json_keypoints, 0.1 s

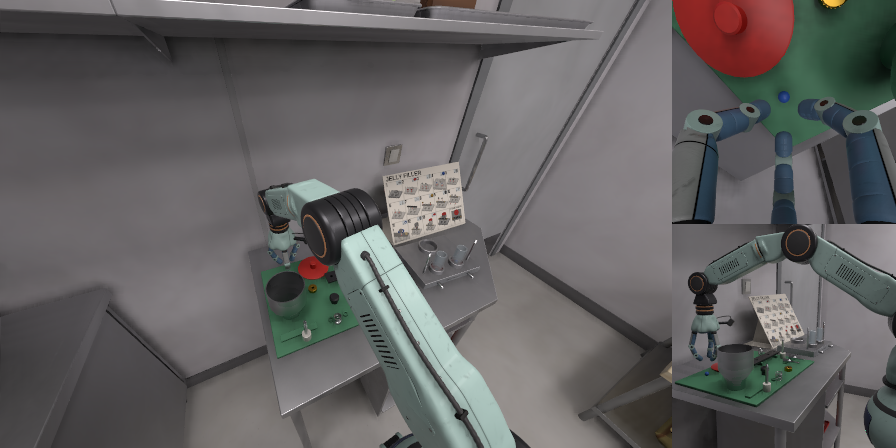R 617 48 84, -1 -1 -100, -33 94 0, 30, tips 0 -23 147, 20 12 147, -20 11 147. Base. Camera 48 167 665, 70 -39 -60, -49 -87 0
{"arm": {"points": [617.4, 48.4, 203.9, 625.1, 24.1, 84.0, 608.4, 71.3, 83.8], "thumb": [0.0, -22.8, 146.7], "index": [20.2, 11.6, 146.7], "middle": [-20.2, 11.2, 146.7]}, "base": [0.0, 0.0, 0.000]}

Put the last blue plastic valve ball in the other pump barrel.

{"arm": {"points": [618.4, 50.2, 186.9, 626.8, 26.9, 66.9, 609.8, 73.9, 67.0], "index": [20.5, 12.1, 146.9], "middle": [-20.7, 11.7, 146.0]}, "base": [0.0, -0.1, 0.000]}
